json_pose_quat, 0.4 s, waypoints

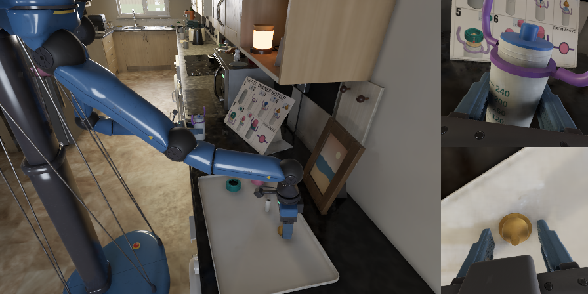R 625 -493 30, 9 -4 -100, -45 -89 0, 62. L 535 208 62, 99 -14 -10, -14 -99 0, 60. Base. Camera 231 -937 682, 29 80 -53, 94 -34 1
{"right": {"position": [0.625, -0.493, 0.030], "rotation": [0.010, 0.971, -0.233, 0.048], "gripper": 0.062}, "left": {"position": [0.535, 0.208, 0.062], "rotation": [0.046, 0.738, -0.051, 0.671], "gripper": 0.060}, "base": [0.000, 0.000, 0.000]}

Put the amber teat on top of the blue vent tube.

{"right": {"position": [0.624, -0.493, 0.021], "rotation": [0.010, 0.971, -0.233, 0.049], "gripper": 0.050}, "left": {"gripper": 0.051}}
